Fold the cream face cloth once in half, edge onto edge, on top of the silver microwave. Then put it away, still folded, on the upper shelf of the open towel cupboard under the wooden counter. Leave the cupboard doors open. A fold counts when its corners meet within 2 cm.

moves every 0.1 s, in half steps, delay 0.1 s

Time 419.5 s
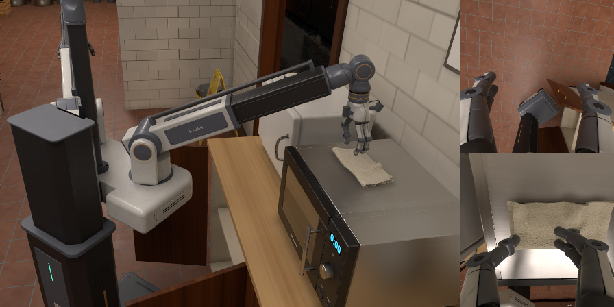C530 R608666555505600496528494404054t500464646i512535646m488535647e582614559 L333668756494598520596500528126t500574645i512427647m488427646e342619722

R502518520498504505500
R501516506500502504500
R499510503
R499504498
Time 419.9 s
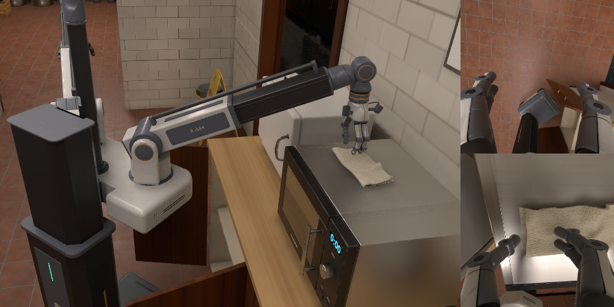C530 R609669559502600495526495404054t500464646i512535646m488535647e584617562 L333668756494598520596500528126t500574645i512427647m488427646e342619722

hold
R499498498
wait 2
R498502497
R498506497
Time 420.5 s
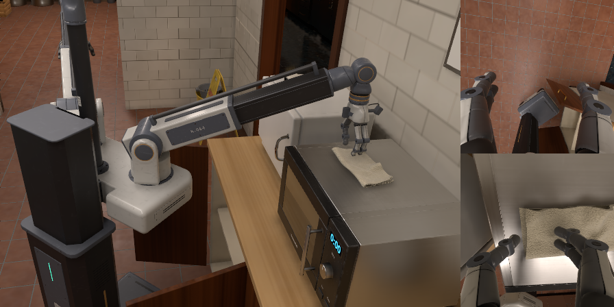C530 R609670559502600495526495404054t500464646i512535646m488535647e584617562 L333668756494598520596500528126t500574645i512427647m488427646e342619722

R498510497
R496510498
R497510499
R499510498
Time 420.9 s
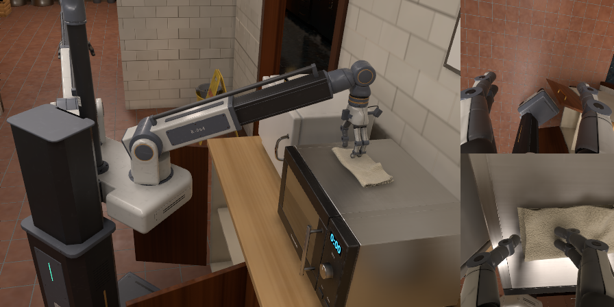C530 R608672558502600495526495404054t500464646i512535646m488535647e583619561 L333668756494598520596500528126t500574645i512427647m488427646e342619722

R500510500
R499510498m500499500
R500512500501500502500
R500498500500500500500i500500501
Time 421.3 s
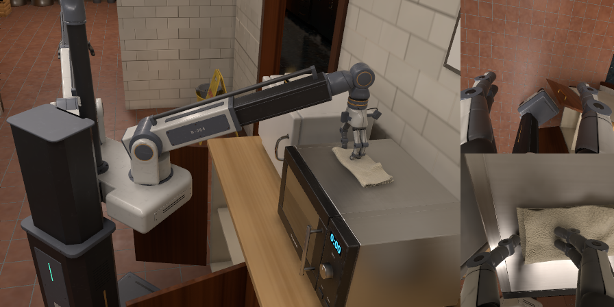C530 R608674558502600495526494404054t500464645i512535646m488536646e584620562 L333668756494598520596500528126t500574645i512427647m488427646e342619722

R499498498500500500500
hold
hold
Ri500501500
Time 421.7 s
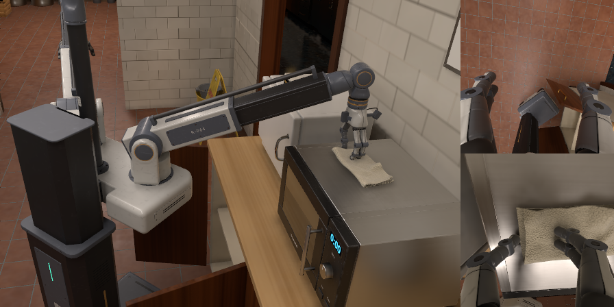C530 R608673558502600494526494404054t500463646i512534647m488535647e583620562 L333668756494598520596500528126t500574645i512427647m488427646e342619722

R500500500
R500500500501500502500t500504500i500496500m500496500
R500502500t500505500i500495500m500495500
Rt500505500
Rt500505500i500495500m500495500
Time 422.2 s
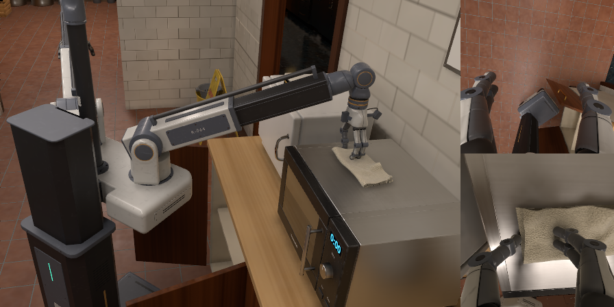C530 R608673558502600494526494404048t500467646i512532647m488532646e584620562 L333668756494598520596500528126t500574645i512427647m488427646e342619722

R500504500t500505500i500495500m500495500
Rt500505500i500495500m500495500
Rt500505500i500495500m500495500
Rt500505500i500495500m500495500
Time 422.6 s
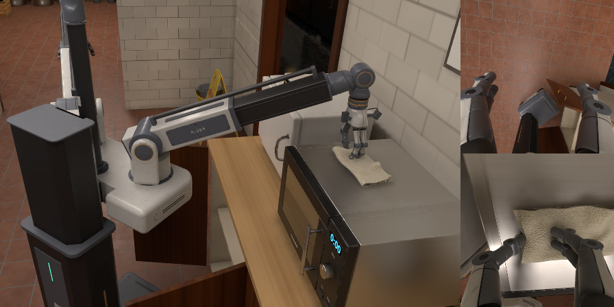C530 R608673558502600494526494404038t500473646i512528647m488529646e584620562 L333668756494598520596500528126t500574645i512427647m488427646e342619722

Rt500505500i500495500m500495500
Rt500505500i500495500m500495500
Rt500505500i500495500
Rt500505500i500495500m500496500
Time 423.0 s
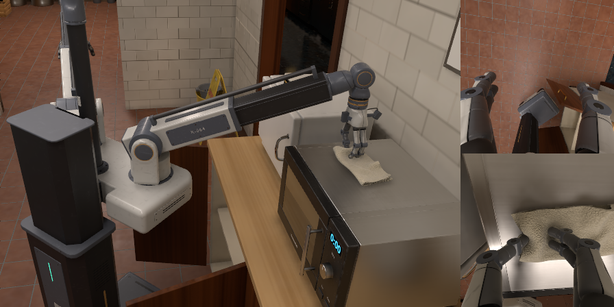C530 R608673558502600494526494404028t500479646i512523646m488525646e584620562 L333668756494598520596500528126t500574645i512427647m488427646e342619722

Rt500505500m500496500
Rt500505500i500496500m500496500
Rt500505500i500496500m500496500
Rt500505500i500496501m500496501
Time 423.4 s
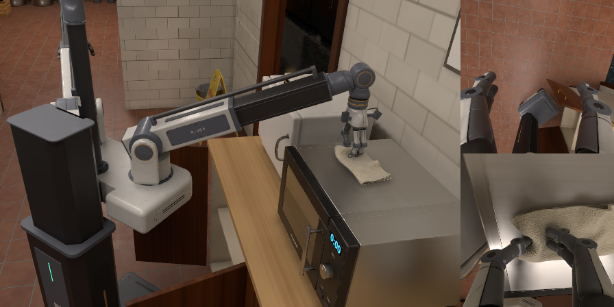C530 R608673558502600494526494404019t500484646i512520646m488521646e584620562 L333668756494598520596500528126t500574645i512427647m488427646e342619722

Rt500505500i500496501m500496501
Rt500505500i500496501m500496501
Rt500506500i500494500m500495500
R498504501t500506500i500494500m500494500
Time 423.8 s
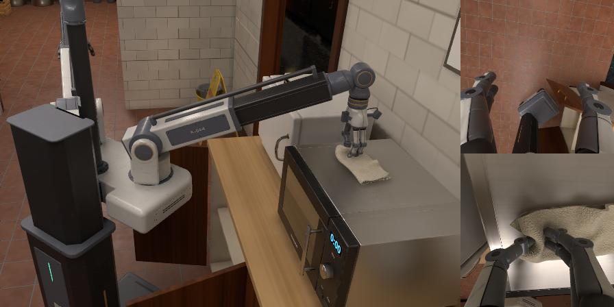C530 R608673558502600494526494404012t500489646i512517647m488518647e584620562 L333668756494598520596500528126t500574645i512427647m488427646e342619722

Rt500507499i500494499
R500504500t500508499i500493500m500494500
Rt500509496i500494498m500494498
Rt500521489i500484494m500484494
